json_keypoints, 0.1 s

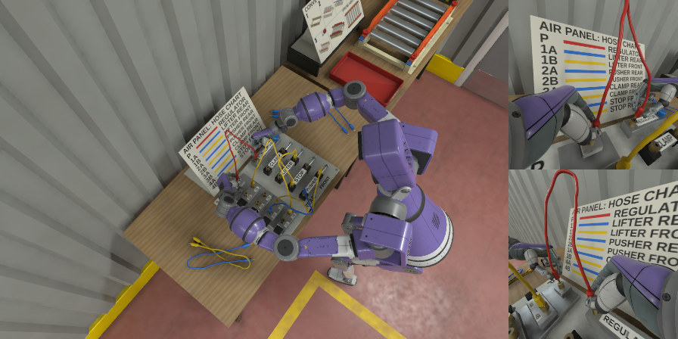R 631 -75 921, -6 69 -72, 99 12 3, 2, tips 15 36 124, 16 60 125, 6 45 63, -10 44 55. L 666 67 920, -26 -64 -72, -92 39 -2, 2, tips 16 -35 124, 16 -59 125, 7 -45 63, -10 -43 56. Base. Camera 316 620 2370, 18 -39 -90, -92 -39 -2
{"right": {"points": [638.3, -157.4, 1008.2, 620.1, -76.4, 921.0, 641.9, -73.7, 921.6], "thumb": [14.8, 35.5, 124.0], "index": [16.2, 60.0, 125.4], "middle": [6.5, 45.1, 62.6], "ring": [-9.9, 43.7, 55.1]}, "left": {"points": [697.9, 144.2, 1005.8, 656.2, 71.2, 919.4, 676.5, 62.5, 919.8], "thumb": [15.6, -35.1, 123.7], "index": [15.8, -58.7, 124.7], "middle": [6.8, -45.5, 62.7], "ring": [-9.8, -42.8, 55.9]}, "base": [0.0, 0.0, 0.000]}

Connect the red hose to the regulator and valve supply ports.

{"right": {"points": [638.9, -158.1, 1002.1, 621.1, -76.4, 915.4, 641.3, -74.0, 915.9], "thumb": [17.8, 50.5, 119.0], "index": [18.5, 44.1, 119.4], "middle": [6.5, 45.1, 62.8]}, "left": {"points": [697.8, 143.4, 999.6, 656.6, 70.5, 913.1, 675.0, 62.6, 913.3], "thumb": [18.2, -59.8, 113.3], "index": [20.6, -35.8, 114.2], "ring": [-9.8, -42.4, 56.3]}, "base": [-0.2, -0.1, 0.000]}
